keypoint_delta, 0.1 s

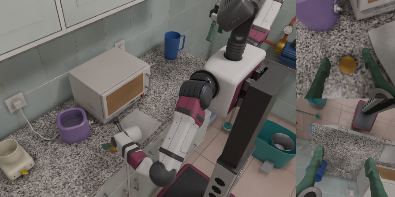R 357 631 1149, 0 100 0, -67 0 -75, 100. L -145 960 717, -48 77 43, 67 0 75, 78. Camera 1008, 2 69 73, 100 -2 0

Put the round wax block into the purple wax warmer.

R500500500 L500504500
